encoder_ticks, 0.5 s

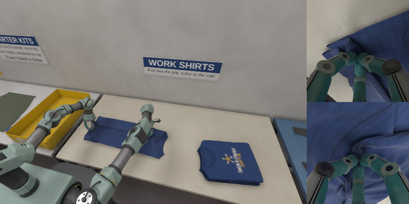R joints 90 16 -121 31 -92 100 -20, 641 -262 42, -15 0 -99, -99 -1 15, 2, tips 0 -8 148, 8 6 149, -7 6 148. L joints 92 13 -127 38 -87 108 -17, 590 217 39, -34 0 -94, 94 0 -34, 0, tips 0 8 148, 7 -5 148, -7 0 146. Torso joints 327. Base. Camera -67 -540 1045, 72 22 -66, 26 -97 -4
3077,2228,671,2403,1006,3186,1822,2,0,-8,148,8,6,149,-7,6,148,3092,2199,608,2476,1056,3274,1853,0,0,8,148,7,-5,148,-7,0,146,327,0,0,2048

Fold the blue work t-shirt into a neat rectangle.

3078,2228,671,2403,1006,3186,1822,19,0,13,137,-18,-10,130,16,-10,131,3095,2206,611,2496,1056,3265,1867,16,0,-11,136,-17,10,131,15,9,132,327,0,0,2048
